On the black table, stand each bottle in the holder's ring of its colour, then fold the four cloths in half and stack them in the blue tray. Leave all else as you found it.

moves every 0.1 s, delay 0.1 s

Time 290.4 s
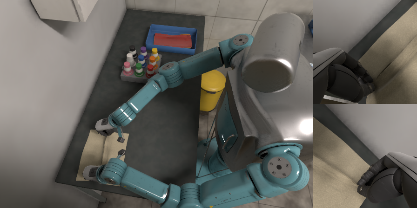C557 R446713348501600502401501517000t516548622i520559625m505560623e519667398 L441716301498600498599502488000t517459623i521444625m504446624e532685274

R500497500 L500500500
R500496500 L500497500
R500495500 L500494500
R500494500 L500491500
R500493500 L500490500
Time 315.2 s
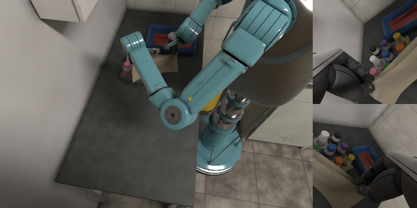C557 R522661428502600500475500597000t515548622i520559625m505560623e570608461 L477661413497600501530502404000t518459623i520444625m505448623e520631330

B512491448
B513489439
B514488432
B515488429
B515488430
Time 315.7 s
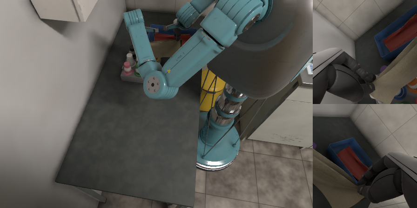C557 R529662455502600500497500600000t515548622i520559625m505560623e582608475 L482662450497600501508501400000t518459623i520444625m505448623e507631356

Li500514494 B514489433
B512490440
B510492450
B507494463
B505496477
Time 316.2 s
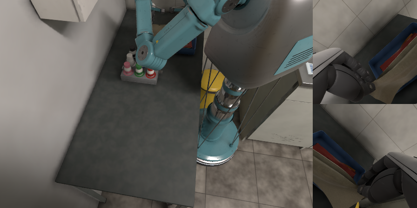C557 R542662479502600499519501598000t515548622i520559625m505560623e599608488 L495662486497600502485501401000t519459623i522444625m505448623e498631390

hold
hold
hold
hold
hold
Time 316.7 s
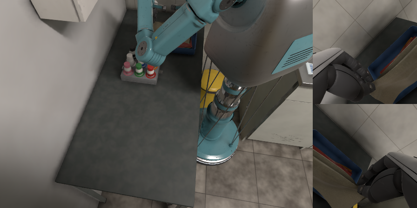C557 R544662482502600499522500598000t515548622i520559625m505560623e602608489 L497662489498600502483502402000t519459623i522444625m505448623e497631396

hold
hold
hold
hold
hold
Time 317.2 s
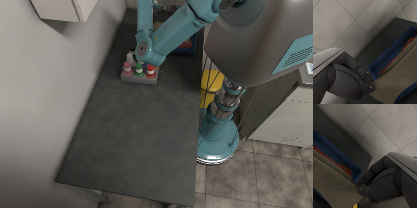C557 R544662482502600499522500598000t515548622i520559625m505560623e602608489 L497662489498600502483502402000t519459623i522444625m505448623e497631396

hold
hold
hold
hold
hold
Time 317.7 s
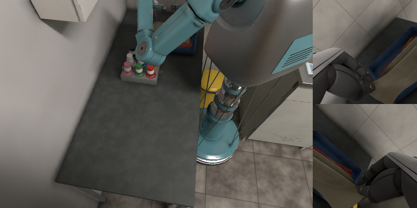C557 R544662482502600499522500598000t515548622i520559625m505560623e602608489 L497662489498600502483502402000t519459623i522444625m505448623e497631396

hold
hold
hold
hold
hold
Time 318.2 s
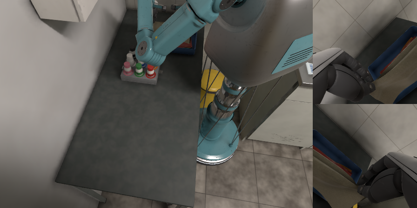C557 R544662482502600499522500598000t515548622i520559625m505560623e602608489 L497662489498600502483502402000t519459623i522444625m505448623e497631396

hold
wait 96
R500504500e500504500 L500504500e496501499
R500512500e499511501 L500512500e493505498
R500520500e499518502 L500520500e491511498
R500525500e498522502 L500525500e492515498
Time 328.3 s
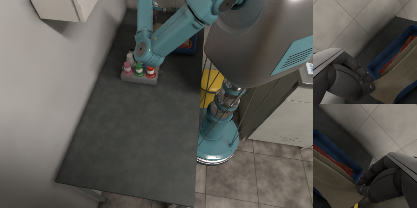C557 R544665482502600499522500598000t515548622i520559625m505560623e602610489 L497665489497600502483501402000t519459623i522444625m505448623e496632395

R500527500e498523502 L500528500e493517498
R500524500e498521503 L500525500e494517499
R500522500e498520503 L500522500e494517499
R500521500e498519504 L500521500e494517500
R500522500e498520504 L500522500e494517500
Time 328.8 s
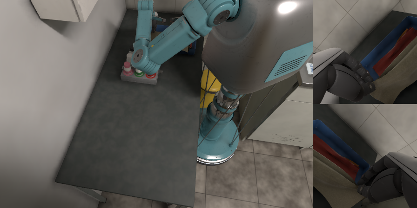C557 R544678482502600499522500598000t515548622i520559625m505560623e601621491 L497678489497600502483501402000t519459623i522444625m505448623e492641394

R500521500e497519504 L500521500e494516500
R500519500e497518504 L500518500e493514500
R500514500e497516505 L500514500e491512500
R500507500e498510504 Le492506500
hold
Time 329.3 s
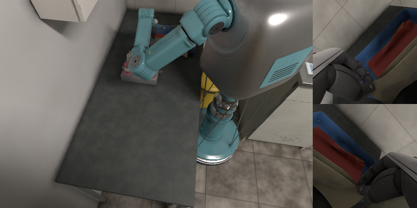C557 R544688482502600499522500598000t515548622i520559625m505560623e600631493 L497688489497600502483501402000t519459623i522444625m505448623e489649394

hold
hold
hold
hold
hold
hold
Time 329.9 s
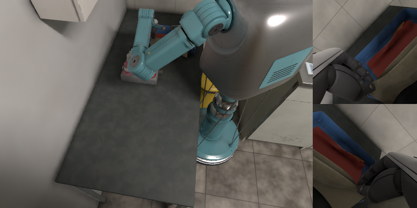C557 R544687482502600499522500598000t515548622i520559625m505560623e600631493 L497687489498600502483502402000t519459623i522444625m505448623e488649394

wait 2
R500501502 L500501502
R501502504 L501501503
R502502506 L501502505
R502502508e505504504 L502502508
R502503510e507506504 L503503510
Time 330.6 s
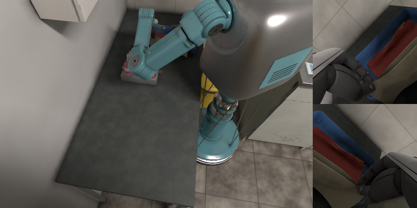C557 R545688484502600499522500598000t515548622i520559625m505560623e600632494 L498688491498600502483502402000t519459623i522444625m505448623e488649395

R503504512500499500500e508506505 L503504512500499500500
R504504515 L503504514
R504505517 L505505516
R504506519 L504505518
R504506520500499500500 L504506519500499500500
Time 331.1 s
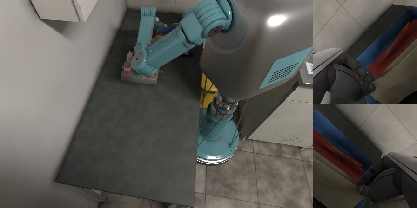C557 R546690491502600499521500598000t515548622i520559625m505560623e604634498 L500690498498600502484501401000t519459623i522444625m505448623e490652402

R505506521 L505506519
R505505520 L505506519
R505505520 L504505519
R504505521500499500500 L504505519500499500500
R504506521e511506506 L504505520
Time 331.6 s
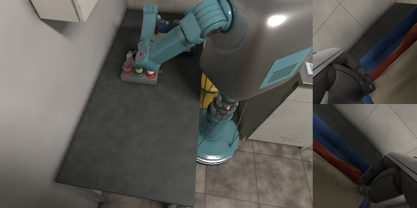C557 R549693502503600499520500598000t515548622i520559625m505560623e609634503 L502693508498600502485501401000t519459623i522444625m505448623e494655412

R504506521e511507505 L504505520501499500500
R504507520500499500500 L504506519
R504507520 L503507519500499501500
R504509519 L503509519
R504511519 L504511517500499500500
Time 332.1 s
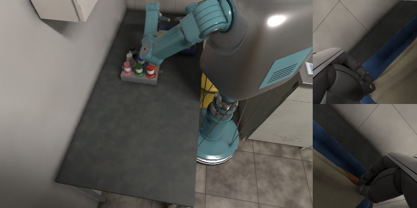C557 R551697512503600499518500598000t515548622i520559625m505560623e614635506 L504696518497600501486501401000t519459623i522444625m505448623e498656422

R503513517500499501500 L503513516
R502514515e507510498 L502514514
R502515513e506512496 L502515512501499500500
R502515511501499500500 L502515509
R502514508 L502514507
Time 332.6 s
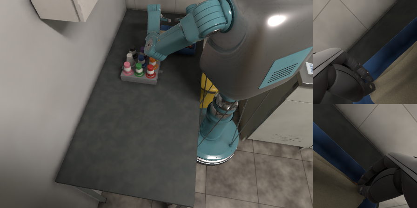C557 R552704521502600499517501599000t515548622i520559625m505560623e617639506 L505704526498600502488502401000t519459623i522444625m505448623e503657429

R501513506 L501513505
R501511504 L501511503
R500509502 L500509502
R500507501e501507495 L500507501500499500500
R500505501e502508495 L500505501
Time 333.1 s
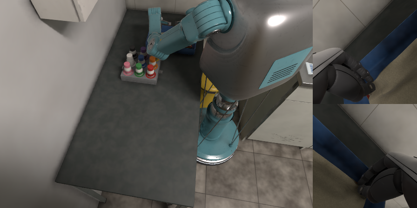C557 R553710523502600500516500599000t515548622i520559625m505560623e618641504 L506710528498600502488502401000t519459623i522444625m505448623e505658432

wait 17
Lt499484494
hold
hold
hold
Li498515494
Lm500504498
hold
R500500499t502506497i500491496m500501500 L500500499t498491496i499510496m500499500
R500500498t501491501i500501499m499505501 L500500498t497504500i500498499m500491502
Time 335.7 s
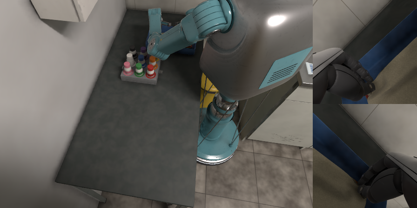C557 R553711523502600500516500599000t515548622i520559625m505560623e618643503 L506711528498600502489502401000t518458623i521443626m504448623e506658432

Rt500480503i501508500m499507502 Lt497515501i500490500m500485502
Rt500478503i500510501m500506502 Lt497517502i500488500m500486501
R500497499 L500497500
R500492499t500493500i500503500 L500492500500501500500t500506500i500496500m500497500
R499484498499501500500t500498500m500501500 L500484499t500501500
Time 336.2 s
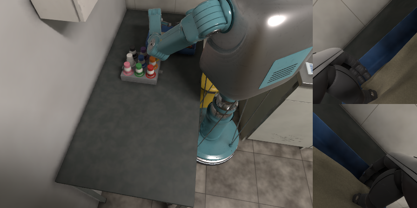C557 R553710523502600500516500599026t515527624i521568626m504568625e618643503 L506710528498600502489502401026t515473624i521433625m504432625e506658431

R499478497 L500478498500502500500
R499473493500502500500 L499473496
R499472489 L498471492499502500500
R498473483500502499500t500501500 L498472487499502500500
R497474479500502499500e492492500 L498475483500502500500
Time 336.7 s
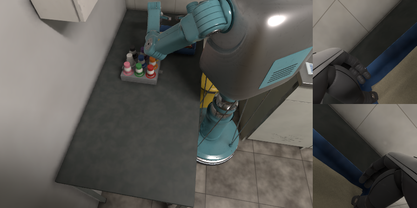C557 R552699520502600499518500598029t515525624i521568625m504568625e618640506 L505699526498600502486502401028t515475624i521432625m504431625e502656430

R496476476500502500500e489487501 L497477480500502500500
R496478476500502500500e488486500 L497478479500502500500
R497480478500502499500e488487499 L498480480500502500500
R497482479499502499500e489490498 L498482482499502499500
R498486484e491490499 L498487487
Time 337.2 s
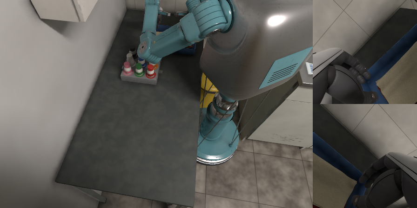C557 R550686508502600500522500598028t515525624i521568625m504568625e613634506 L504686516497600503482502402028t515475624i521432625m504431625e495654421

R498491490500501500500e493489500 L499491492500501500500
R500496495e496492501 L500495496
L500498498
hold
hold
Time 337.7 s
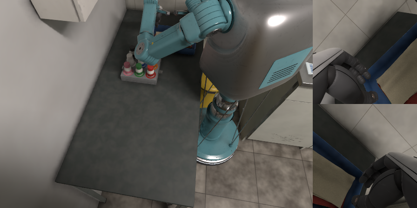C557 R550682503502600499524500597028t515526624i521568625m504568625e610630506 L504682511497600502481502402028t515475624i521432625m504431625e493653418

hold
R500495500t500495500i500505500m500505500 L500495501t500505500i500495500m500495500
R500489501t500489500i500511500m500511500e497488504 L500489501t500511500i500490500m500490500
R500482501t500484500i500515500m500515500e496478508 L499482501t500515500i500485500m500485500
R500476501t500482500i500517500m500517500e496472509 L499476500t500518500i500483500m500483500
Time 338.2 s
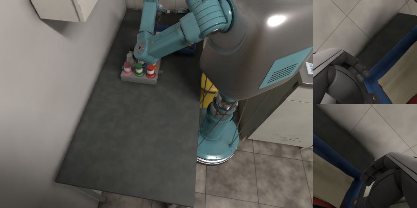C557 R550679503502600500524500597042t515519624i521576625m504576625e610629506 L504679512497600502481502402042t515481625i521425625m504424625e492652419

R499472500t500483500i500516500m500516500e496471508 L500473501t500517500i500484500m500484500
R499471501e496471506 L500472501
R500472500e497472505 L500472501
R500474501e498473504 L500473500
R500479501e499479503 L500479500
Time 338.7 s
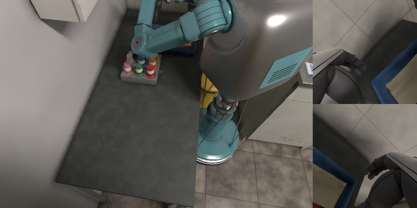C557 R550665504502600500524500597080t515499625i521594625m504594625e608614510 L503665512497600502481502402080t515501625i521406625m504406625e490647423

R500485500e499486501 L499485501
R500493500 L500493501
L500498500
R500500500
hold
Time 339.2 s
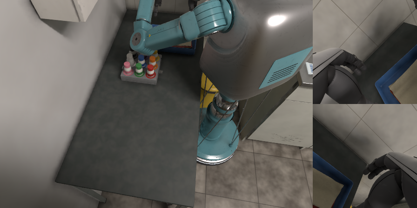C557 R550660504502600499524500597081t515499624i521594625m504594625e608607511 L503660512497600502481502402080t515501625i521406625m504406625e489645425

hold
hold
hold
hold
hold
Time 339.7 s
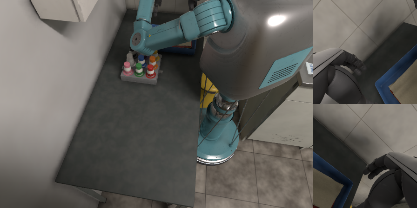C557 R550659504502600499524500597081t515499624i521594625m504594625e608607511 L503660512497600502481502402080t515501625i521406625m504406625e488645425

done
